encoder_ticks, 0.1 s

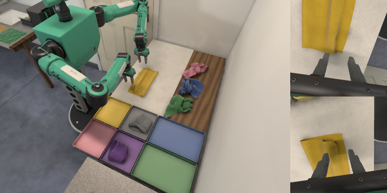R joints 85 13 -102 115 -106 82 14, 426 38 89, 11 0 -99, -99 0 -11, 45. L joints 83 66 -101 133 70 -77 -20, 425 276 91, 11 0 -99, -99 0 -11, 44. Torso joints 618. Base. Camera 894 -696 1013, -26 56 -79, 91 42 0
3018,2201,893,3360,838,2980,2208,45,2997,2797,895,3564,2844,1172,1822,44,618,0,0,2048

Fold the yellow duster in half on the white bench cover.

3018,2201,902,3350,860,2980,2194,44,3003,2792,900,3556,2871,1161,1813,44,618,0,0,2048
